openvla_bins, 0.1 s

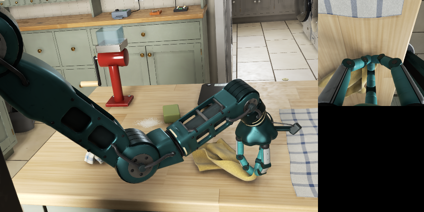R 251 163 908, 11 90 41, -67 38 -64, 0, tips 0 -7 153, 7 4 150, -8 5 154. Camera 1466, -11 -90 -41

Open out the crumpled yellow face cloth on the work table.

130 129 126 128 128 128 71 128 128 128 128 128 128 128 128 128
